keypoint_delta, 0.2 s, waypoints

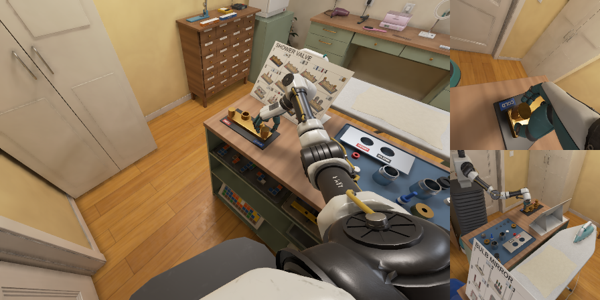R 181 574 585, 0 100 0, -100 0 9, 46, tips 15 16 124, 24 77 125, 6 77 126, -10 40 66, -22 39 59. Base. Head -25 50. Camera 642, 0 77 63, 100 0 0

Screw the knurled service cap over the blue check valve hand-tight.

R500499500468501510530501491t500513500i500486500m500486500r500500500l500500499 B500500500 E504499
